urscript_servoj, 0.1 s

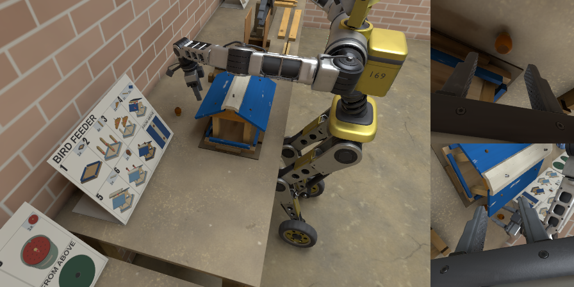R joints 96 49 -65 113 -58 73 -110, 368 -55 364, 0 70 -71, 0 71 70, 40. L joints 93 11 -114 41 -60 87 47, 556 130 98, -23 -8 -97, 36 -93 -1, 60. Torso joints 380. Base. Camera 135 1004 794, 26 -64 -72, -93 -37 0
servoj([1.6753, 0.8586, -1.1289, 1.9801, -1.0150, 1.2754, -1.9196]) # right
rq_move(163) # right
servoj([1.6194, 0.1895, -1.9932, 0.7201, -1.0390, 1.5144, 0.8191]) # left
rq_move(115) # left
set_torso([0.380])
set_base([0.000, 0.000, 0.0000])

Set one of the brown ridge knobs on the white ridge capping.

servoj([1.6744, 0.8591, -1.1286, 1.9803, -1.0147, 1.2747, -1.9203]) # right
servoj([1.5682, 0.1853, -1.9993, 0.7205, -1.0590, 1.4616, 0.7917]) # left
set_base([0.000, 0.000, -0.0004])
